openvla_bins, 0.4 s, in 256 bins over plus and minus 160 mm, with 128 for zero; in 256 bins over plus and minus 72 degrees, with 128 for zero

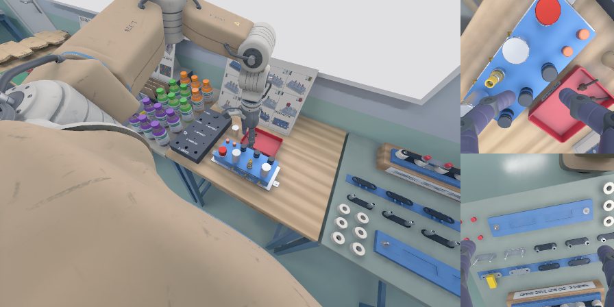R 614 221 212, 0 57 82, -72 -57 40, 126, tips 0 -74 146, 0 74 147. L 61 -58 605, 0 57 82, -20 -80 56, 46, tips 0 31 146, 0 -31 146. Base. Head 44 55. Camera 577, 0 -57 -82

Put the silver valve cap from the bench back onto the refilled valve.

128 128 128 128 128 128 255 128 128 128 128 128 128 121 105 144 129 111 104 93 128 128 128 128 128 128 128 128 128 128 128
